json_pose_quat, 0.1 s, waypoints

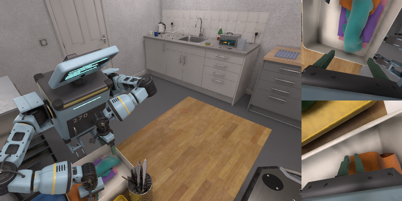R 448 -215 768, -2 -10 -99, -26 -96 10, 17. L 335 -22 912, 0 0 -100, -100 -3 0, 100. Base. Camera 996 -297 1651, -60 59 -54, 72 70 -4
{"right": {"position": [0.448, -0.215, 0.768], "rotation": [0.050, 0.990, -0.130, -0.005], "gripper": 0.017}, "left": {"position": [0.335, -0.022, 0.912], "rotation": [0.001, 0.719, -0.695, 0.000], "gripper": 0.100}, "base": [0.000, 0.000, 0.000]}

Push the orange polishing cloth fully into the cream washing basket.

{"right": {"position": [0.448, -0.215, 0.766], "rotation": [0.045, 0.991, -0.129, -0.005], "gripper": 0.012}, "left": {"position": [0.335, -0.022, 0.913], "rotation": [0.000, 0.719, -0.695, 0.002]}}
